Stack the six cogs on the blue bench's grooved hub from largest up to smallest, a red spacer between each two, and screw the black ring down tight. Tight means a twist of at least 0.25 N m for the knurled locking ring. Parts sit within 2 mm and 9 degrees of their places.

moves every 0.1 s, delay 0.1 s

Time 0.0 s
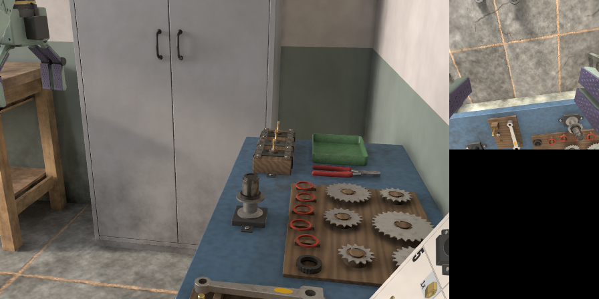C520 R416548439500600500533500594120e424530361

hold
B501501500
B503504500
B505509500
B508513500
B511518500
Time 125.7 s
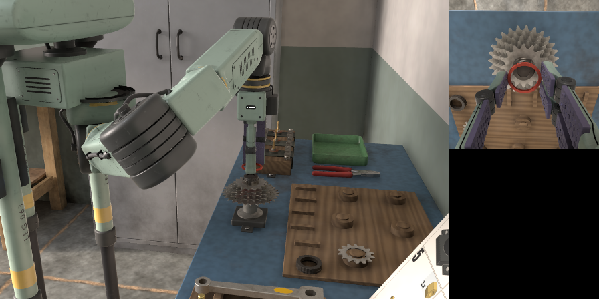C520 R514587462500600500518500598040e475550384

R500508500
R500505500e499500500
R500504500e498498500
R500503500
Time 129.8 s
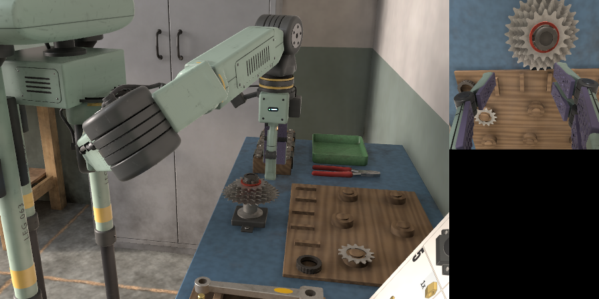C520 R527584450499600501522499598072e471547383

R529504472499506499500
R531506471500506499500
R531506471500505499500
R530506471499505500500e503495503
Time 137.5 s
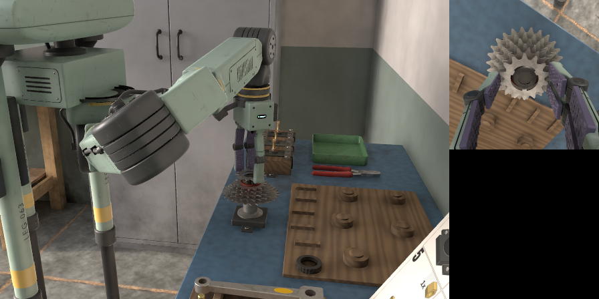C520 R514590463500600500466500594059e474548384

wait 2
R500501501
hold
R500501500e497498499
R500502500
R500502500
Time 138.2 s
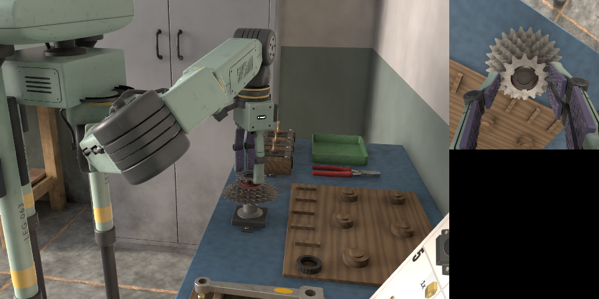C520 R514591463500600500466500594059e473547384

hold
R500502500
hold
R500502500
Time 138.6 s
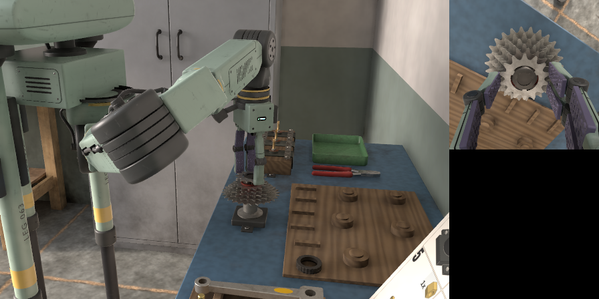C520 R514592463500600500466500594059e473548384

hold
hold
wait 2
R501500500
R501501500
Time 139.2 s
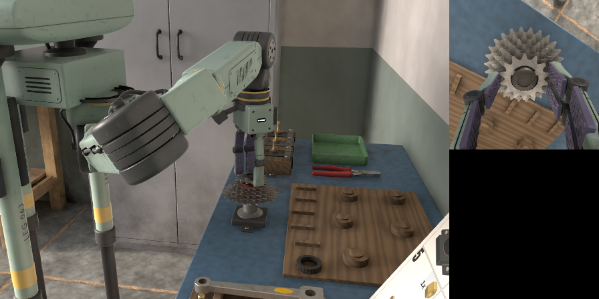C520 R514592463500600500466500594059e473548384

R500502500
R500502500
R500502500
hold
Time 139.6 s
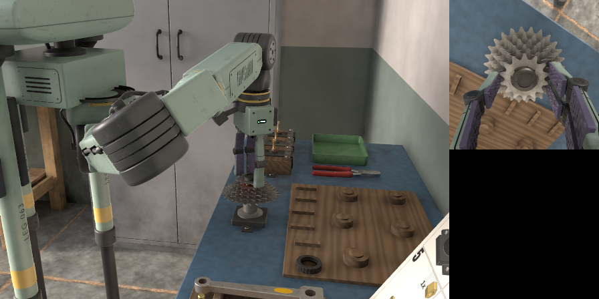C520 R514593463500600500466500594059e474548384

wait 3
R500501500
R500502500
R500502500
hold
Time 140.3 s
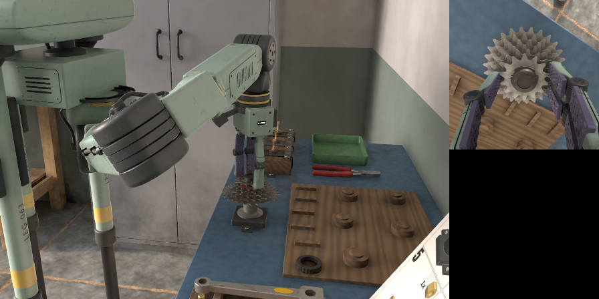C520 R514593463500600500466500594059e474548384

hold
R500501500500500500515
R500501500500500500511
hold
hold
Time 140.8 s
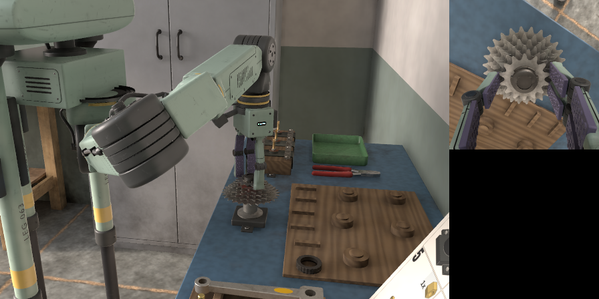C520 R514594463500600500466500594068e474549383

hold
hold
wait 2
R500494500
R500488500
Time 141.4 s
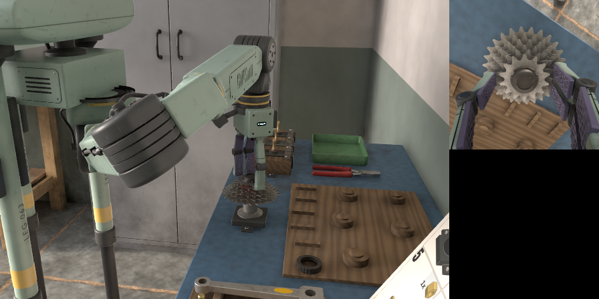C520 R514593463500600500466500594070e473548384

R501483499
R502480496500500500482
R506483487
R511490477
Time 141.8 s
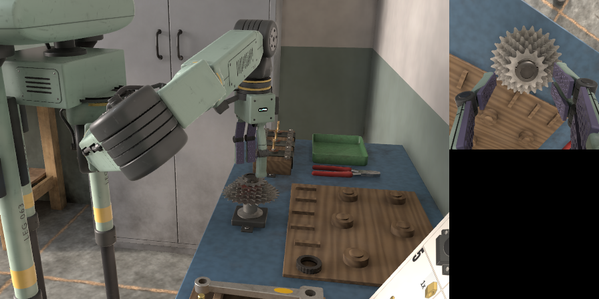C520 R515585460500600500466500594066e472546384

R514496471500501500500e487507493
R516500468500502500500e485506493
R517502467500503500500e480497495
R517504464499503500500e479495495
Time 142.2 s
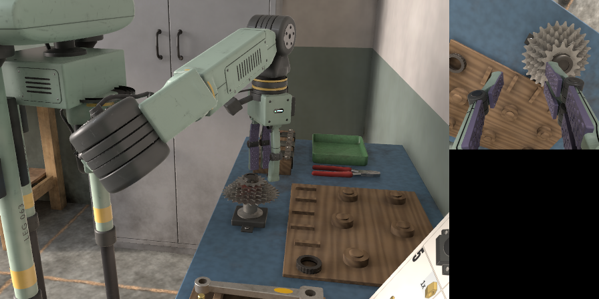C520 R522584446500600501469499595052e465548381

R517505462499502500500e485502495
R518507461500503499500
R518508463500503499500
R517509464499503500500
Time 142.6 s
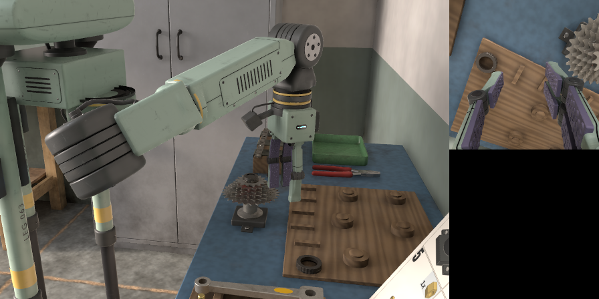C520 R530587429500600501473499596052e460552378

R515514468499502500500
R514518473499502499500
R511524481499502499500
R507527488499502500500
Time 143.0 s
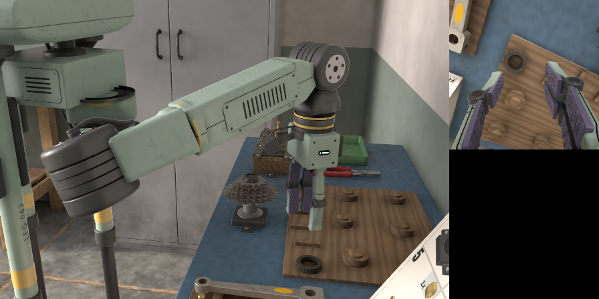C520 R536595417500600500476500597052e459557376

R503527495
R501524499500501499500
R500520500
R500514500
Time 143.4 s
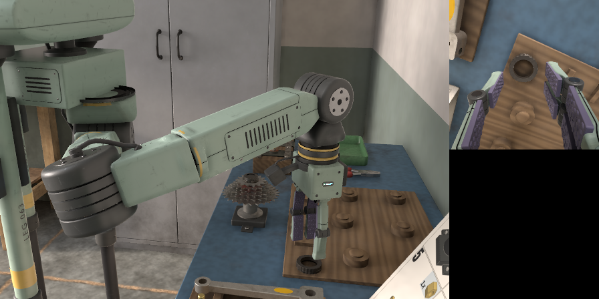C520 R537606416500600500478500597052e458563375

R499509500
R499506500
R500504500
R500502500
